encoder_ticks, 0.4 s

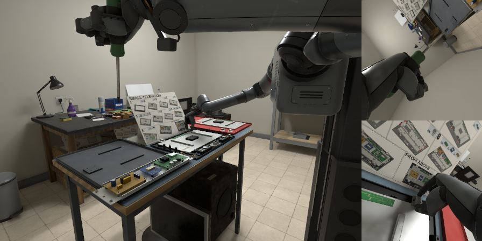R joints 14 65 -37 98 22 -58 77, 586 -424 32, 4 0 -100, 84 -54 3, 11, tips 17 25 124, 25 61 125, 6 44 70, -13 41 63. L joints 119 144 -120 116 -43 21 40, 514 492 453, 88 45 -12, -44 89 13, 0, tips 23 -35 94, 25 -44 66, 6 -38 65, -13 -38 60. Torso joints 727. Base. Camera 203 795 370, 34 -92 -22, -94 -34 -1
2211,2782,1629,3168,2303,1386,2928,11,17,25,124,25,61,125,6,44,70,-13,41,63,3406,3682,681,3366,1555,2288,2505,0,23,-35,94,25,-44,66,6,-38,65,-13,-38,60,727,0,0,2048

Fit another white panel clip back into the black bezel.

2211,2785,1632,3173,2306,1383,2928,0,18,31,123,25,58,124,6,44,71,-13,41,63,3405,3682,682,3367,1555,2288,2506,0,23,-36,94,25,-45,64,6,-37,60,-13,-38,60,728,0,0,2048
